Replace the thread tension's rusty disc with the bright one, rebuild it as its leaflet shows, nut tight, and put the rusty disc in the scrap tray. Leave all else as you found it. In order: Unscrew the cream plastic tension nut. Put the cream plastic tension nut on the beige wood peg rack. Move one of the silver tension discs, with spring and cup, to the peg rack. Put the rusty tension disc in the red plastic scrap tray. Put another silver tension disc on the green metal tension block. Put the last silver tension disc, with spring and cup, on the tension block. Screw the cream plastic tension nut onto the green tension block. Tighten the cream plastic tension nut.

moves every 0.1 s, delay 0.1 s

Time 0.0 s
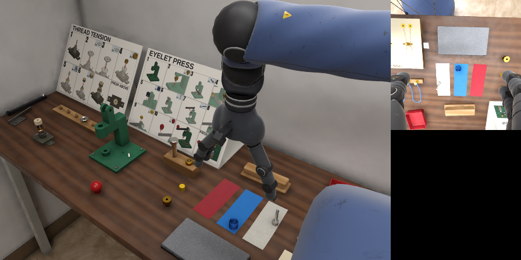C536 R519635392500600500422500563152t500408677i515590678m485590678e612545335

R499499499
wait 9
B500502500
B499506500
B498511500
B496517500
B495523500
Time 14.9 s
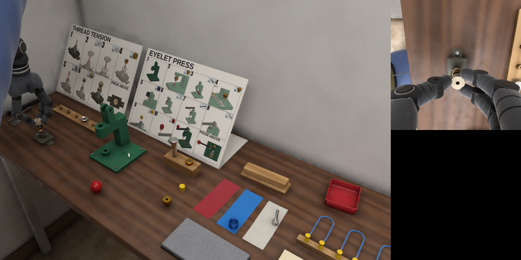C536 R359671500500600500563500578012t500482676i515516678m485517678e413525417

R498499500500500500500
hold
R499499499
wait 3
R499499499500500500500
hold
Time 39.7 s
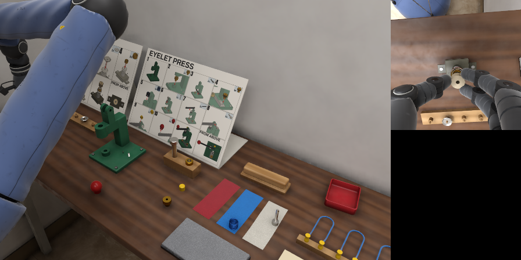C536 R361670500500600500423500564014t500481676i515518678m485517678e446560435

R500499500500449500500
R499498500500449500500e491483493
R499499500500449500500
R499499500501449500500
R499499500500449500500e488483492
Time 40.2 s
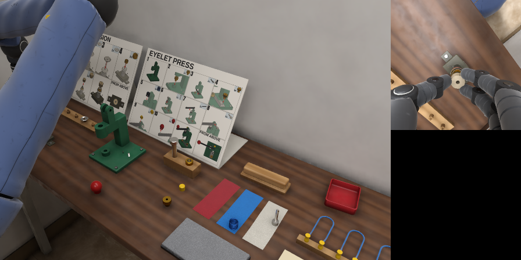C536 R361670500500600500403500477014t500481676i515517677m485517678e441552432

R499498500500449499500
R499499500500449499500
R499499500500448500500e487483492
R499498500500448500500
R499498500500449500500
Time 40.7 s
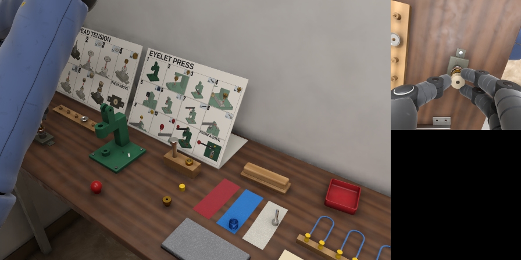C536 R361670501500600500462500407013t500481676i515517677m485517678e434542428

R499498500500450500500e484483491
R499498500501449500500
R499498500501447500500e481482490
R499498500500446500500
R499498500500446500500
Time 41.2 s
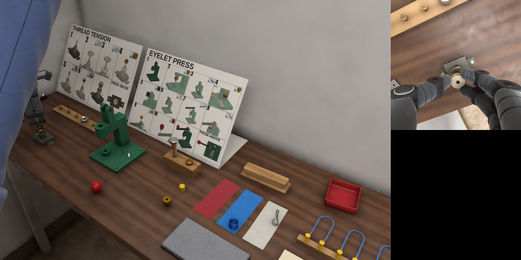C536 R360670501500600500553500415013t500481676i515517677m485517678e424533423

R499498500500449500500e480485489
R499498500501452500500
R500498500501455500500
R500498500500457500500e493494496
R500498500500457500500e503501501
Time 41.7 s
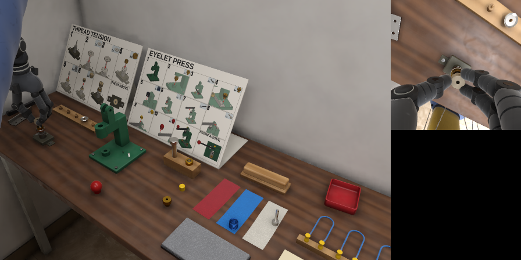C536 R359670501500600500600500491013t500481676i515517677m485517678e413525417

R500498500500457500500
R500498500500457500500e503501500
R499498500500459500500
R500498500500472501500
R499498500501488500500
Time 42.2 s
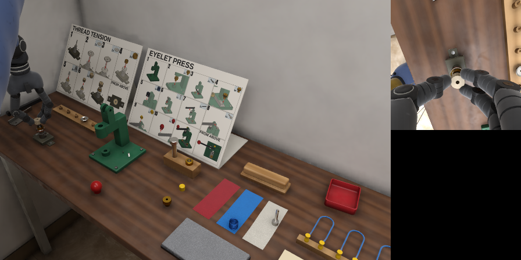C536 R359670500500600499577500564013t500481676i515516677m485517678e412524417

R499498501
hold
hold
Rt500512495i500494498
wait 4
R498497500
R498496501
hold
R499499499500500500500
R499499500
hold
